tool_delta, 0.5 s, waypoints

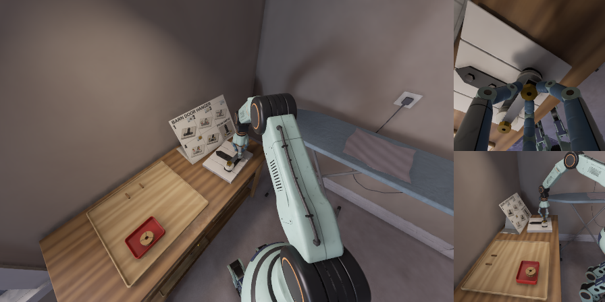R 79 710 619, 0 100 -1, 81 0 -58, 27, tips 0 -21 147, 19 11 146, -19 11 146. Base. Camera 790, 0 75 66, 100 0 0

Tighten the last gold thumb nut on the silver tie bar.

R501500500500500502479t500524486i471483479m530482478 B500500500
